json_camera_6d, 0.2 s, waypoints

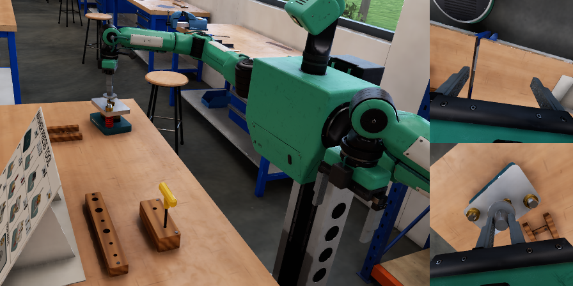R -418 -222 1613, -11 89 43, 10 44 -89, 24. L 235 137 752, -11 89 43, 51 42 -75, 110. Base. Camera 1592, 11 -89 -43
{"right": {"position": [-0.418, -0.222, 1.613], "rotation": [0.989, 0.057, 0.136, 0.097, 0.444, -0.891], "gripper": 0.024}, "left": {"position": [0.235, 0.137, 0.752], "rotation": [0.854, -0.136, 0.502, 0.508, 0.425, -0.749], "gripper": 0.110}, "base": [0.000, 0.000, 0.000]}

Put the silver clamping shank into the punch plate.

{"right": {"position": [-0.417, -0.219, 1.616], "rotation": [0.989, 0.056, 0.136, 0.097, 0.444, -0.891], "gripper": 0.000}, "left": {"position": [0.235, 0.137, 0.752], "rotation": [0.854, -0.136, 0.502, 0.508, 0.426, -0.749], "gripper": 0.110}, "base": [0.000, 0.000, 0.000]}
